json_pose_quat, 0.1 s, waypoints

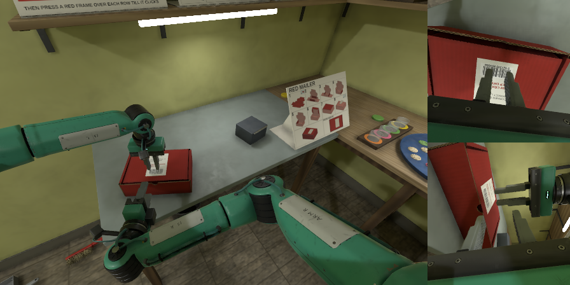R 524 177 130, 99 -2 -13, 13 1 99, 45. L 645 175 118, 0 0 -100, 1 100 0, 20. Base. Head -5 41. Camera 141 -5 657, 75 -7 -66, -9 -100 0
{"right": {"position": [0.524, 0.177, 0.130], "rotation": [0.475, 0.535, 0.530, 0.456], "gripper": 0.045}, "left": {"position": [0.645, 0.175, 0.118], "rotation": [0.000, -0.007, -1.000, -0.002], "gripper": 0.020}, "base": [0.000, 0.000, 0.000], "head": [-0.086, 0.712]}

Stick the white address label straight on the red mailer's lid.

{"right": {"rotation": [0.475, 0.536, 0.530, 0.454]}, "left": {"position": [0.645, 0.198, 0.158], "rotation": [0.003, -0.007, -1.000, -0.002], "gripper": 0.045}, "head": [-0.078, 0.716]}
